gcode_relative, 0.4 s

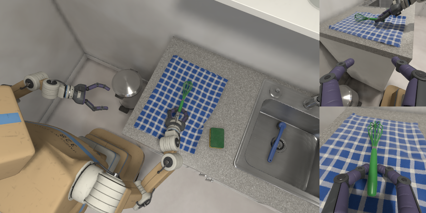R 453 -362 940, 81 11 -57, 14 -99 0, 10, tips 0 -13 146, 0 14 146. L 335 -27 1002, 37 -80 -47, -91 -42 0, 79, tips 0 48 146, 0 -47 147. Camera 141 -389 1956, 27 12 -96, 43 -90 1

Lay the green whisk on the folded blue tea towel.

T1 G91 G1 X-0.4 Y0.7 Z-8.4 A0.0 B0.0 C0.0 S0.0
T2 G91 G1 X0.0 Y0.0 Z0.0 A0.0 B0.0 C0.0 S79.2
